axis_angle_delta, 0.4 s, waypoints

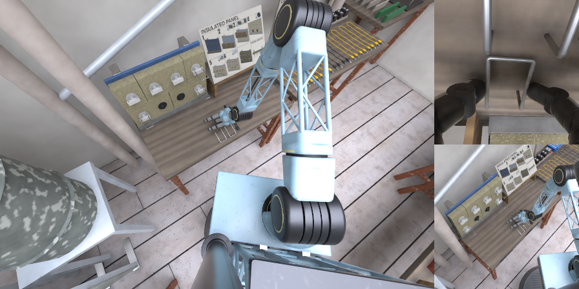R 650 275 26, 41 42 -81, -68 73 3, 44, tips 0 -34 175, 30 108 170, 0 32 178, -30 106 170. Base. Camera 0 212 1014, 41 6 -91, 14 -99 0

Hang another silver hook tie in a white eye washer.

position: -0.1 1.2 6.2; rotation: -0.79 0.58 0.20 2.1; gripper: 2.9; thumb: 0.0 0.9 -0.2; index: 0.0 -0.7 0.3; middle: 0.0 -1.4 -0.3; ring: 0.0 -1.0 0.6
base: 0.0 0.0 0.0
